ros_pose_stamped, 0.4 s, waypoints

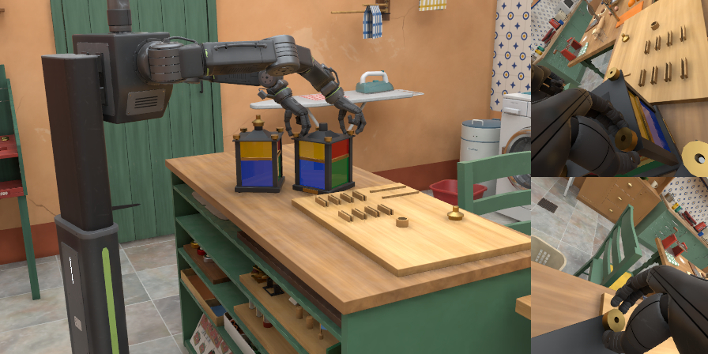R 704 -271 193, 0 -1 -100, 74 -67 0, 27, tips 10 20 104, 20 60 105, 6 59 105, -8 33 52, -18 33 48. L 562 -163 192, 0 2 -100, -37 93 2, 26, tips 14 -20 104, 19 -59 105, 6 -59 105, -9 -34 53, -18 -33 48. Base. Camera -748 -1564 572, 62 74 -26, 76 -65 -3
right_pose: {position: {x: 0.7039, y: -0.2710, z: 0.1931}, orientation: {x: 0.914, y: 0.405, z: -0.003, w: 0.002}}
right_gripper: {position: 0.0268}
right_thumb: {thumb_x: 0.0102, thumb_y: 0.0200, thumb_z: 0.1038}
right_index: {index_x: 0.0195, index_y: 0.0597, index_z: 0.1051}
right_middle: {middle_x: 0.0055, middle_y: 0.0590, middle_z: 0.1046}
right_ring: {ring_x: -0.0078, ring_y: 0.0333, ring_z: 0.0524}
right_little: {little_x: -0.0177, little_y: 0.0333, little_z: 0.0475}
left_pose: {position: {x: 0.5615, y: -0.1634, z: 0.1923}, orientation: {x: -0.191, y: 0.982, z: 0.011, w: 0.001}}
left_gripper: {position: 0.0260}
left_thumb: {thumb_x: 0.0142, thumb_y: -0.0200, thumb_z: 0.1043}
left_index: {index_x: 0.0194, index_y: -0.0586, index_z: 0.1052}
left_middle: {middle_x: 0.0056, middle_y: -0.0586, middle_z: 0.1054}
left_ring: {ring_x: -0.0085, ring_y: -0.0339, ring_z: 0.0534}
left_little: {little_x: -0.0178, little_y: -0.0331, little_z: 0.0478}
base: {forward: 0.0000, left: 0.0000, turn_left: 0.000}

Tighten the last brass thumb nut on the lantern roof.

right_pose: {position: {x: 0.7015, y: -0.2709, z: 0.1933}, orientation: {x: 0.629, y: 0.777, z: -0.004, w: -0.001}}
right_gripper: {position: 0.0218}
right_thumb: {thumb_x: 0.0131, thumb_y: 0.0235, thumb_z: 0.1045}
right_index: {index_x: 0.0195, index_y: 0.0554, index_z: 0.1051}
right_middle: {middle_x: 0.0056, middle_y: 0.0549, middle_z: 0.1057}
right_ring: {ring_x: -0.0088, ring_y: 0.0333, ring_z: 0.0554}
right_little: {little_x: -0.0177, little_y: 0.0323, little_z: 0.0505}
left_pose: {position: {x: 0.5596, y: -0.1653, z: 0.1929}, orientation: {x: -0.612, y: 0.790, z: 0.001, w: 0.001}}
left_gripper: {position: 0.0212}
left_thumb: {thumb_x: 0.0122, thumb_y: -0.0238, thumb_z: 0.1043}
left_index: {index_x: 0.0194, index_y: -0.0547, index_z: 0.1052}
left_middle: {middle_x: 0.0056, middle_y: -0.0539, middle_z: 0.1055}
left_ring: {ring_x: -0.0085, ring_y: -0.0339, ring_z: 0.0554}
left_little: {little_x: -0.0178, little_y: -0.0331, little_z: 0.0498}
base: {forward: -0.0001, left: -0.0002, turn_left: 0.000}
